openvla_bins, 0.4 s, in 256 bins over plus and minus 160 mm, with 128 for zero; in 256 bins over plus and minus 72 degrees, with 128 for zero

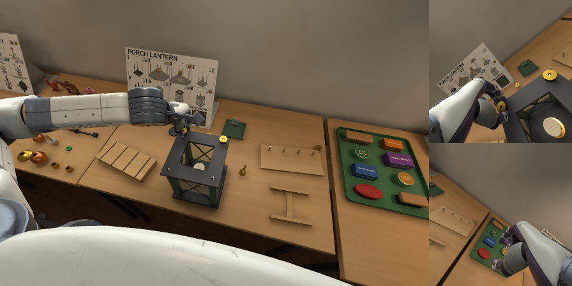R 482 46 392, 0 57 82, 26 -79 55, 22, tips 15 21 124, 15 73 125, 6 43 74, -10 40 66, -21 40 59. L -99 -38 600, 0 58 81, -24 79 -56, 19, tips 17 -30 125, 24 -63 125, 6 -65 126, -9 -40 65, -21 -39 59. Base. Head 14 55. Camera 1455, 0 -57 -82

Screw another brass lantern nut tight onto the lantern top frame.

128 128 128 128 128 128 59 128 128 128 128 128 128 128 128 128 128 128 128 128 128 128 127 128 128 128 167 185 10 128 125 127 127 129 128 128 129 127 127 128 125 128 128 125 128 128 128 128 128
